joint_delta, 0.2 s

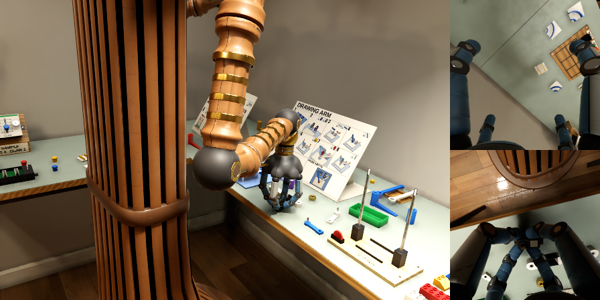R joints -30 -28 8 124 4 -96 -3, 318 -169 34, 0 0 -100, 90 44 0, 22, tips 0 -21 177, 20 -4 176, -3 21 176, -23 4 177. L joints 19 87 112 114 102 71 134, 241 724 261, 0 0 -100, 0 -100 0, 195, tips 0 110 179, 110 0 179, 0 -110 179, -110 0 179. Torso joints 528. Base. Camera -525 -964 652, 57 74 -36, 80 -59 4

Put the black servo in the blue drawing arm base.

R499501502521501477496485t500512494i487507493m504484492r519492489 B500500500
